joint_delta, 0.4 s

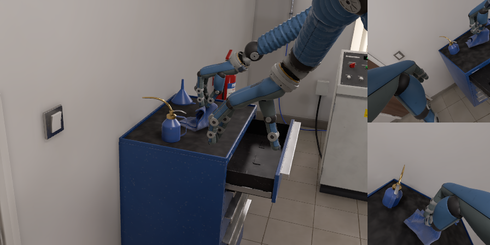R joints 134 35 4 80 -58 -7 28, 861 -586 267, 18 -2 -98, 97 -13 18, 0, tips 26 64 197, 37 85 201, 7 83 199, -22 81 193. L joints 137 3 59 108 90 58 -78, 591 -100 339, 0 0 -100, -100 0 0, 154, tips 26 17 196, 37 -167 198, 7 -168 200, -22 -169 194. Torso joints 333. Camera 412 1042 840, 30 -88 -37, -94 -33 4

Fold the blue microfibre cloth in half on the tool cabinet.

R514301288621644693606500t505532487i499478491m501493496r500500500 L499499499499498499502500
